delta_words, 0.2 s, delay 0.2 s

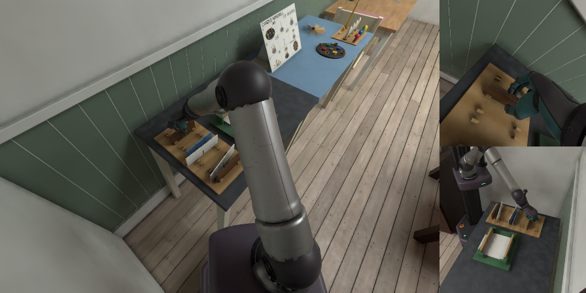R -175 673 576, 0 100 0, -73 0 69, 26, tips 15 26 125, 24 67 125, 6 68 126, -10 40 66, -21 39 60. Camera 731, 0 81 59, 100 0 0

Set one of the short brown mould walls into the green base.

R right 0 close 16t500509500i500492500m500491500r500500499l501501499
